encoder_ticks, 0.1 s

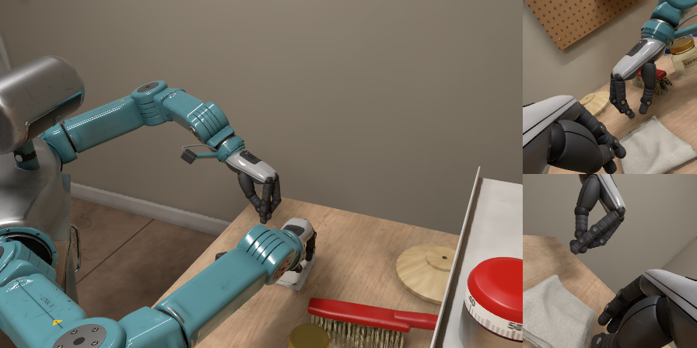R joints 136 70 -116 106 -61 31 157, 602 -248 50, 26 27 -93, 64 67 38, 11, tips 15 34 125, 21 60 125, 4 60 125. L joints 120 11 -86 89 78 -51 48, 570 -132 85, 0 -29 -96, -73 65 -20, 0, tips 13 -57 119, 22 -49 125, 5 -40 120. Torso joints 130. Camera 330 -939 642, 25 84 -48, 95 -31 -5
3601,2843,727,3259,1357,2402,3829,11,15,34,125,21,60,125,4,60,125,3418,2174,1064,3065,2935,1466,2597,0,13,-57,119,22,-49,125,5,-40,120,130

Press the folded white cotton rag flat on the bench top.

3601,2843,727,3259,1357,2402,3829,12,15,34,125,21,60,125,4,60,125,3418,2174,1064,3065,2935,1466,2597,0,15,-46,123,21,-48,125,4,-48,124,130
